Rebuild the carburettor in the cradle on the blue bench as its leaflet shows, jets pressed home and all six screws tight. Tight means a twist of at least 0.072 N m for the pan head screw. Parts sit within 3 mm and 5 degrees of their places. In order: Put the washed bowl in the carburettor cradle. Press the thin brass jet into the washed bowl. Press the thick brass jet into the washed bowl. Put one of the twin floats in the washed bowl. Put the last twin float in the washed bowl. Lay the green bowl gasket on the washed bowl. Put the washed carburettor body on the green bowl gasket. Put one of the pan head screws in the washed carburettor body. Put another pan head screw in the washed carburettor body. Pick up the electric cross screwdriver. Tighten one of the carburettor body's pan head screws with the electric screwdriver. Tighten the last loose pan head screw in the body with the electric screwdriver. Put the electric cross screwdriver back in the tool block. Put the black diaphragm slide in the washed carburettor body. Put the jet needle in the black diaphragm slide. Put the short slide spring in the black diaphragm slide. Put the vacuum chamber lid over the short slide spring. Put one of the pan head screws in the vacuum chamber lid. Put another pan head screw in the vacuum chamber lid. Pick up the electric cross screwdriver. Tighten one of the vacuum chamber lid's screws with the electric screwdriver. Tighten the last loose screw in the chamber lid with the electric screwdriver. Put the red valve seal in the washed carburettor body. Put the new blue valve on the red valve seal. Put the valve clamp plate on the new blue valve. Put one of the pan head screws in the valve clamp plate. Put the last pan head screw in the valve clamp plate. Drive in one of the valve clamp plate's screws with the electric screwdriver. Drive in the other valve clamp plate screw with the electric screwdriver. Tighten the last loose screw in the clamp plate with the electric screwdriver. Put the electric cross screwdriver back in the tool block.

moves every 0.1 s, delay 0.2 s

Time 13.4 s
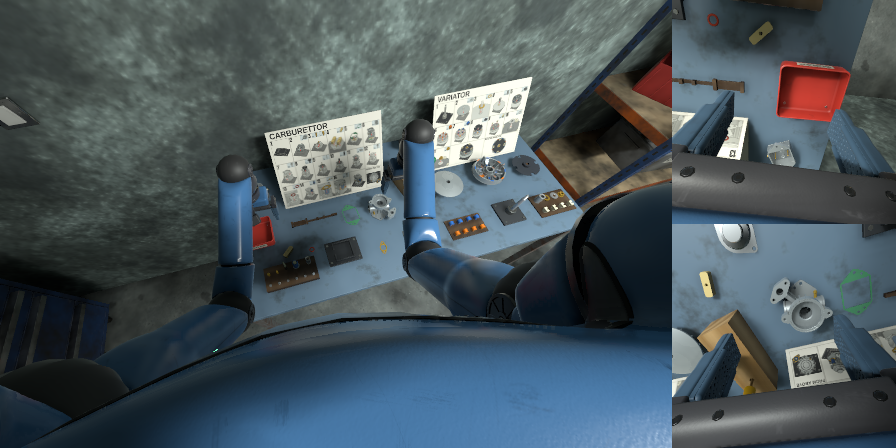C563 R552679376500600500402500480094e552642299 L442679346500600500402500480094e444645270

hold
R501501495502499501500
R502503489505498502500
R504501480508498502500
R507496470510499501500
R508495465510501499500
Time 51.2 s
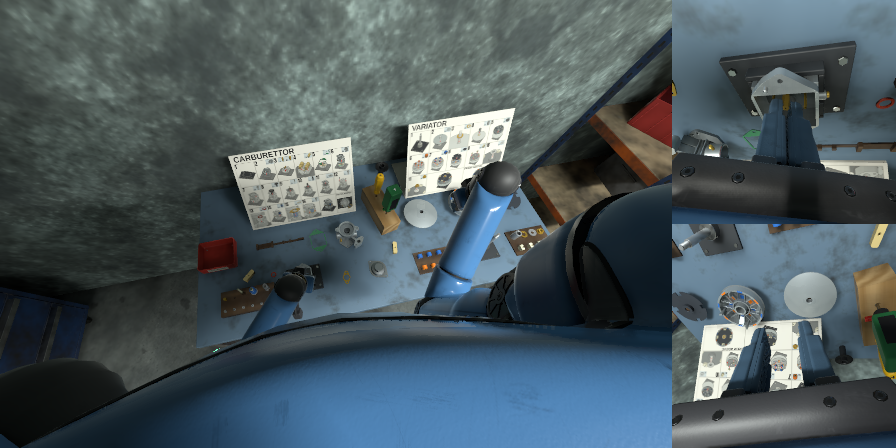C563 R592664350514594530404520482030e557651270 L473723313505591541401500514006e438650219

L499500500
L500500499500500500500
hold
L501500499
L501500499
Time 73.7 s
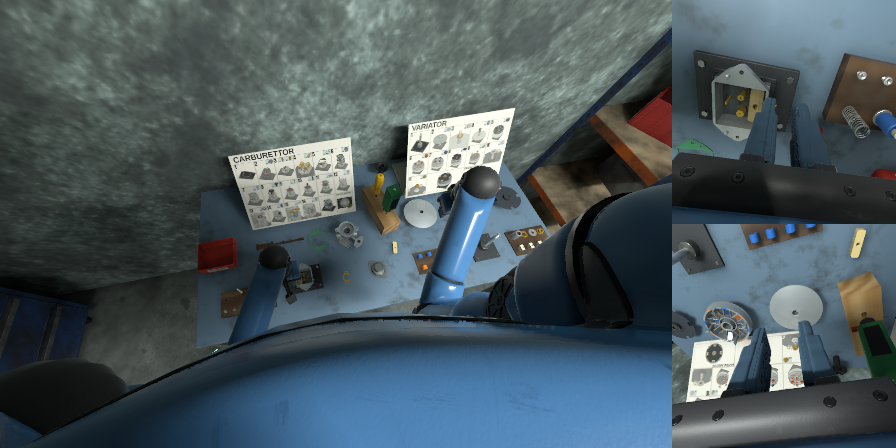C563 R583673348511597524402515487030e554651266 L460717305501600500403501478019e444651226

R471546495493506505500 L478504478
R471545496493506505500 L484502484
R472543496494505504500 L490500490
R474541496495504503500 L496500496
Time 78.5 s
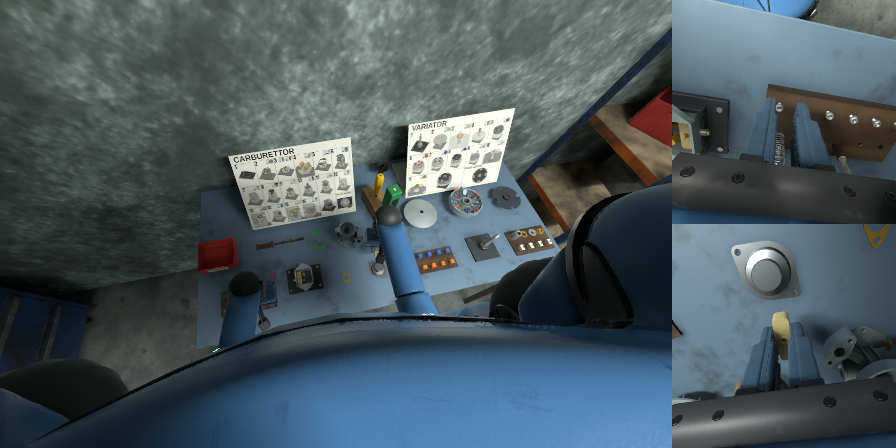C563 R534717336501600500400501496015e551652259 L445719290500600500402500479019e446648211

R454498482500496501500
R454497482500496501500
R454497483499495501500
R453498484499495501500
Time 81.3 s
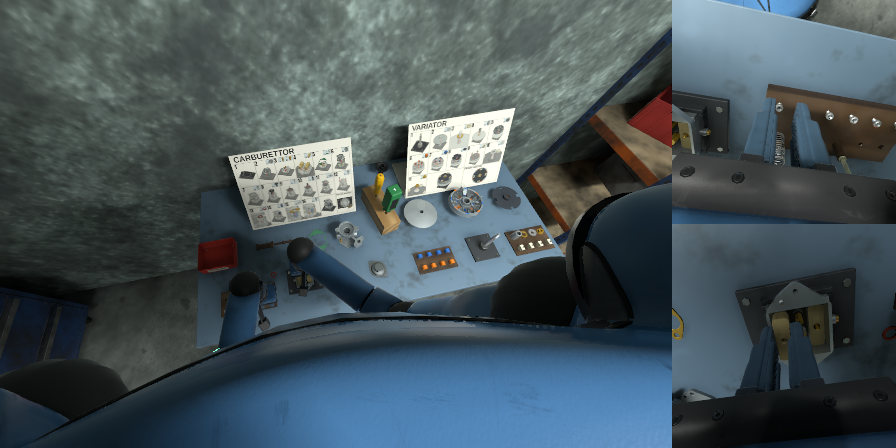C563 R477723314500600500402500479015e540651266 L445719290500600500402500479019e446648211

hold
R500500500500500499514
R500500500500500499505
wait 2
R500493501
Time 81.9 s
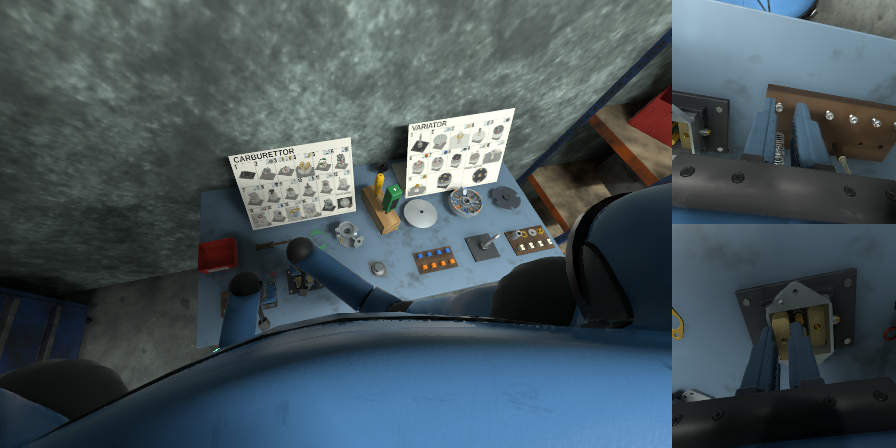C563 R477723314501600500402500479021e539651267 L445719290500600500402500479019e446648211

R501483502
R502481511500499500540
R504487525500498500540
R506495538500498500540
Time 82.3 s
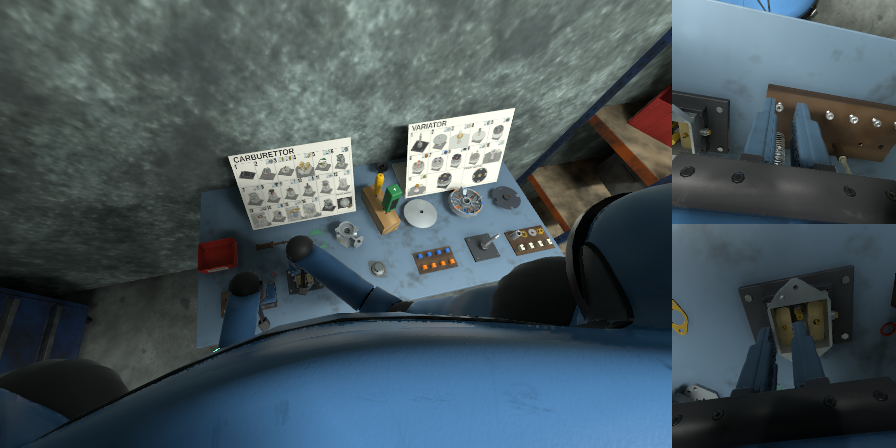C563 R477719315500600500402500479020e540651266 L445719290500600500402500479019e446648211

R507502546500497500540
R507505548500496500534
R508505548500497500500
R509507542500498500500
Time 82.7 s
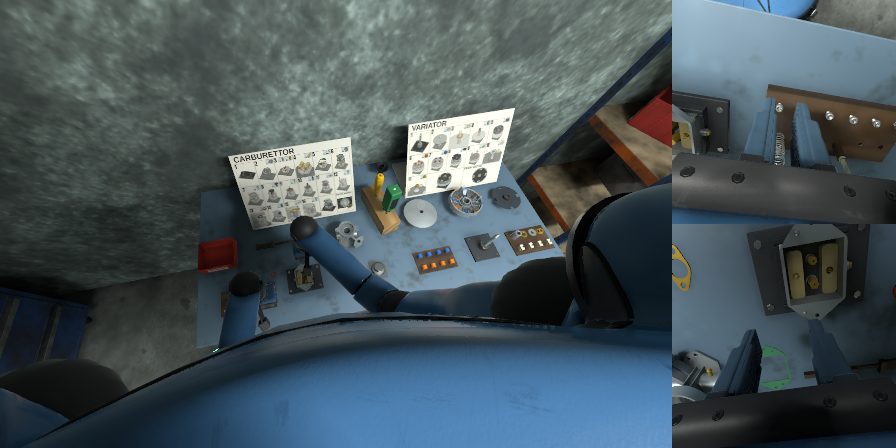C563 R479717330500600500403500475055e535649274 L445719290500600500402500479019e446648211

R508510534501498500500
R505514524501498500500
R502516512
R501512504
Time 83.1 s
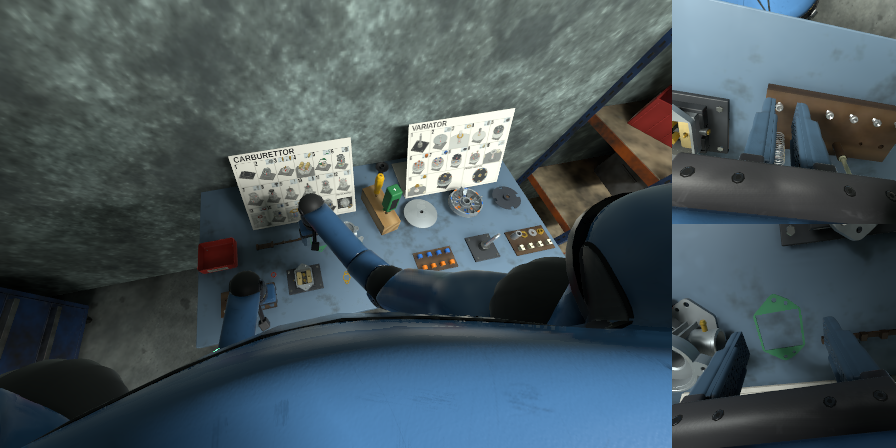C563 R483721350500600499404500471075e529643289 L445719290500600500402500479019e446648211

R501505501
hold
hold
R499506499
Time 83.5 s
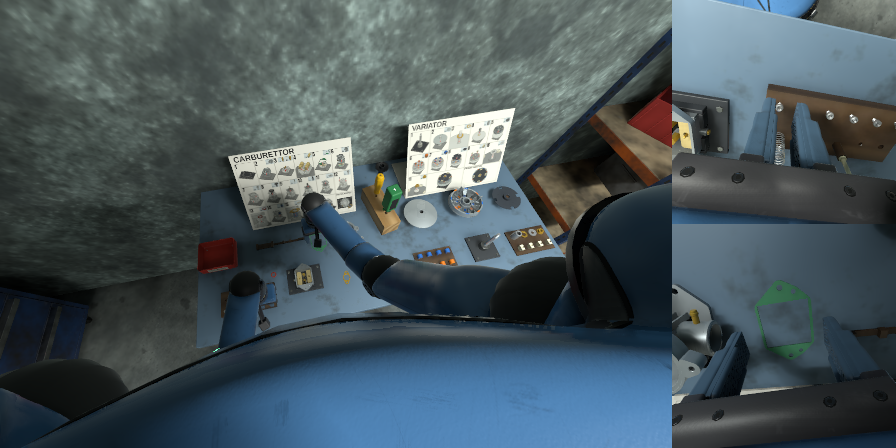C563 R484726352500600499405500470075e528642290 L445719290500600500402500479019e446648211

R498512499501501500500
R498513500501502500500
R499512500
R500510499
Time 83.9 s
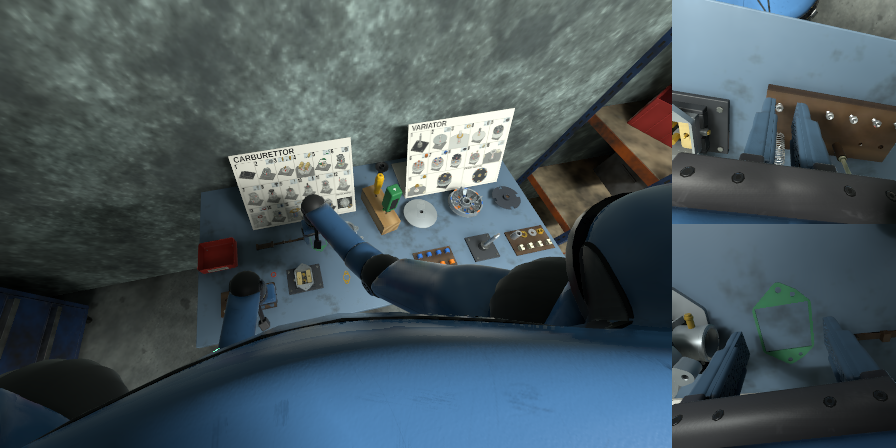C563 R483729352500600500404500471075e526641292 L445719290500600500402500479019e446648211

R500507500
hold
hold
hold
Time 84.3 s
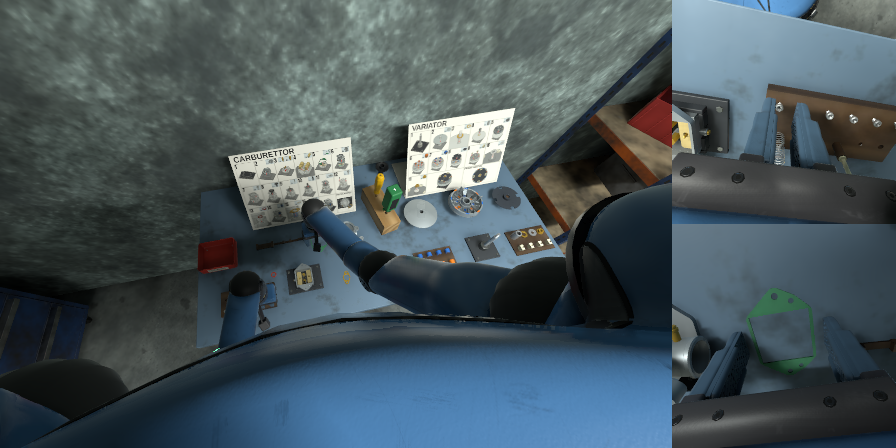C563 R483733352500600500404500472075e525640293 L445719290500600500402500479019e446648211

R500501500500501500478
hold
hold
hold
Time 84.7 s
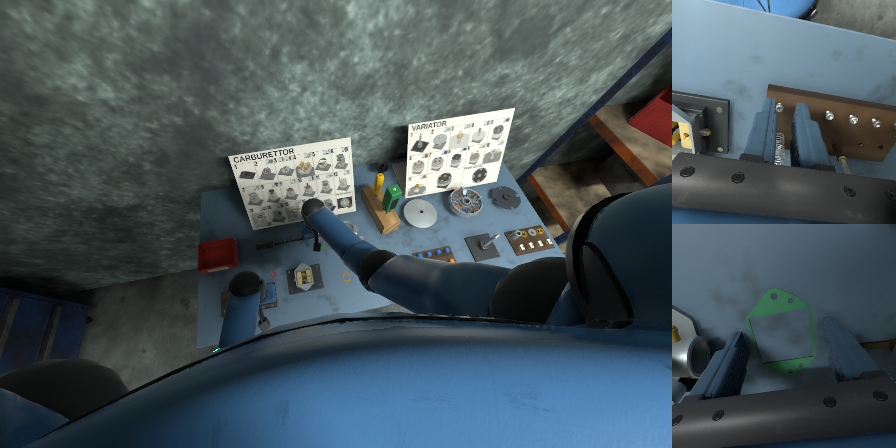C563 R483733352500600500404500473075e526640293 L445719290500600500402500479019e446648211

hold
hold
R501500500
R501495500
R500489500
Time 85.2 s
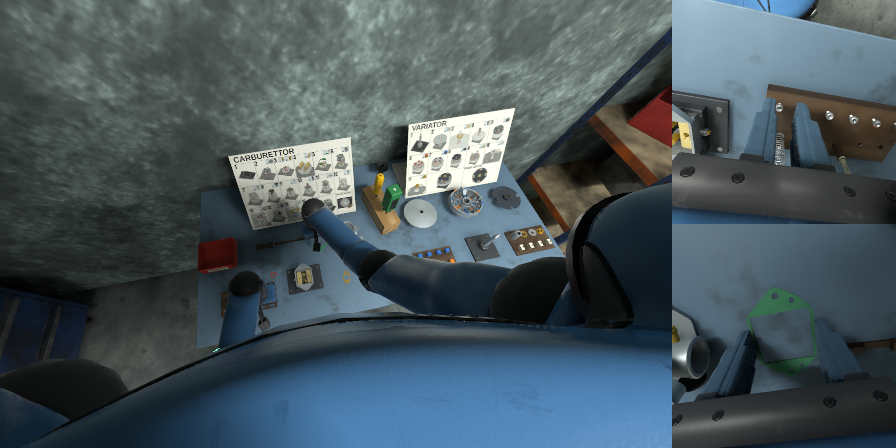C563 R483733352500600500404500473059e526641293 L445719290500600500402500479019e446648211

R500486500
R500486500
R500491500
hold
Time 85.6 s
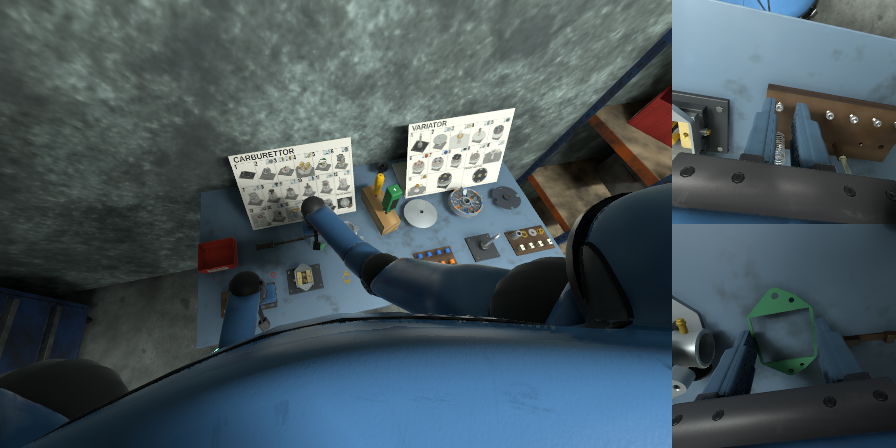C563 R483728352500600501404500473059e527642291 L445719290500600500402500479019e446648211

hold
hold
hold
R499495497500496500500
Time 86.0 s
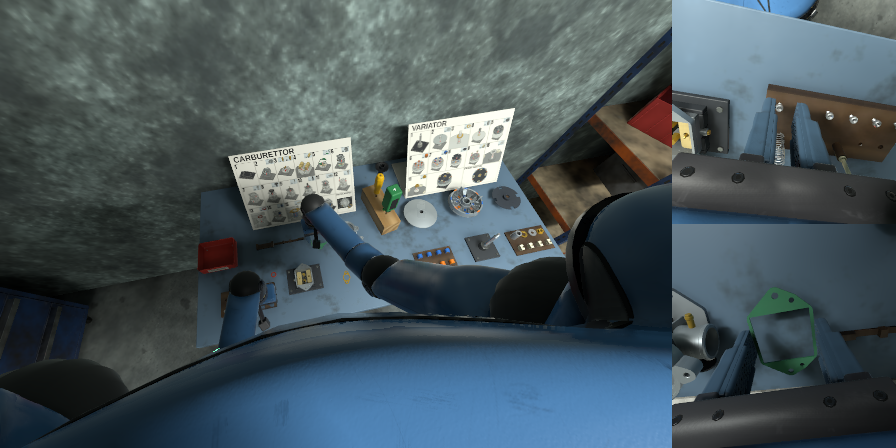C563 R483727352500600500404500473059e527642291 L445719290500600500402500479019e446648211

R498491495500492500500
R498491493500489500500
R498492491500486500500
R497493489500484500500
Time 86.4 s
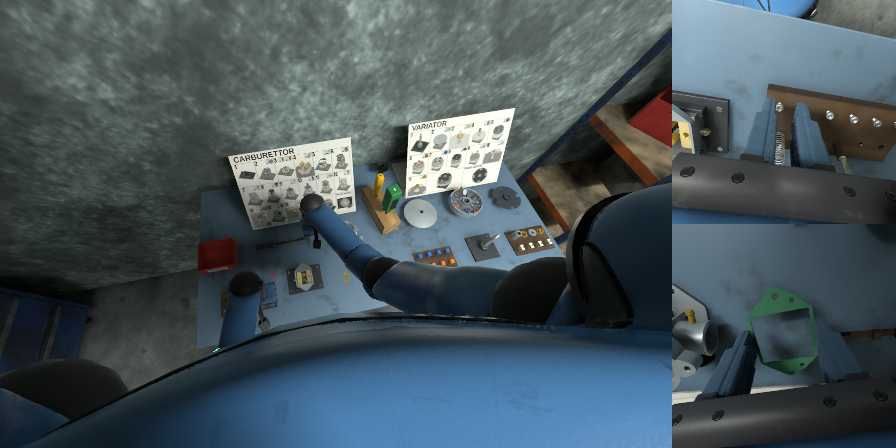C563 R482725351500600500406500467059e528643289 L445719290500600500402500479019e446648211

R496494490500482500500
R497494490500481500500
R497494490500482500500
R497495489500482500500
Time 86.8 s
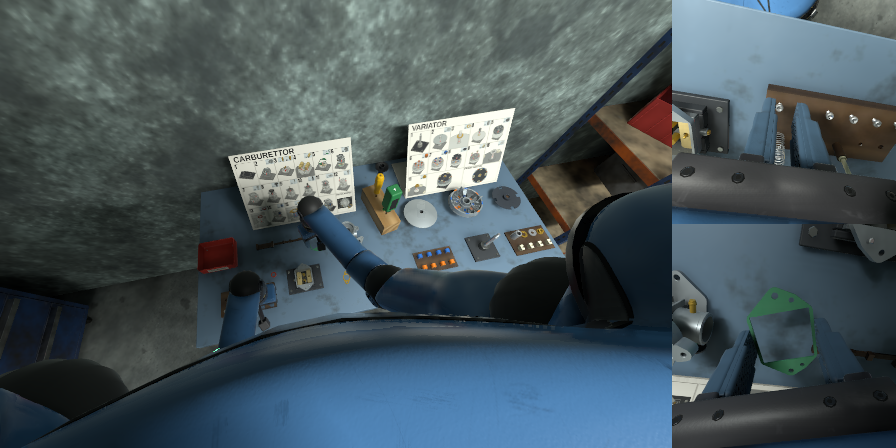C563 R481722347500600501417500445059e529645285 L445719290500600500402500479019e446648211

R497496490500481500500
R497496491500481500500
R497497491500482500500
R497497491500482500500
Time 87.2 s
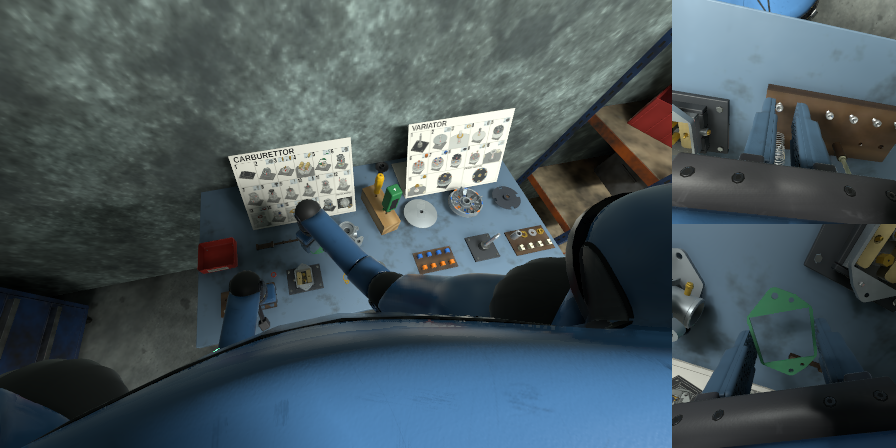C563 R480719342499600501439500421059e531646281 L445719290500600500402500479019e446648211

R497497492500482500500
R497497492500482500500
R498498492500481500500
R498499492501481500500
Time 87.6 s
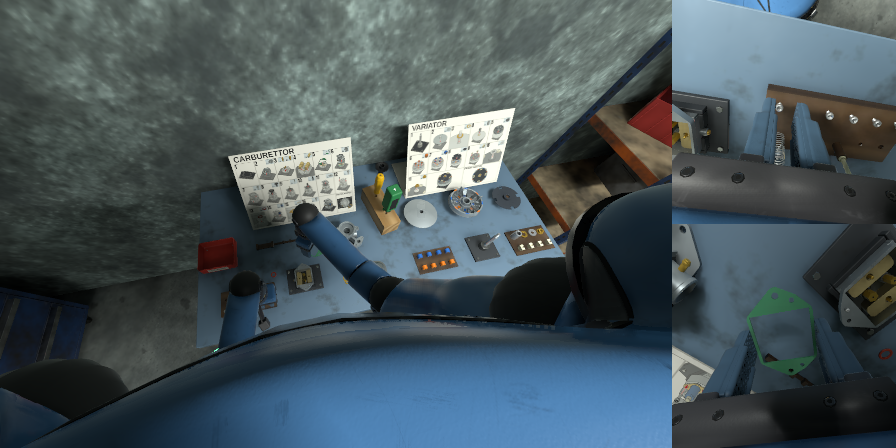C563 R479718339499600501461500408059e532647279 L445719290500600500402500479019e446648211

R498499492500482500500
R497498493500482500500
R497498494500481500500
R498499494500481500500
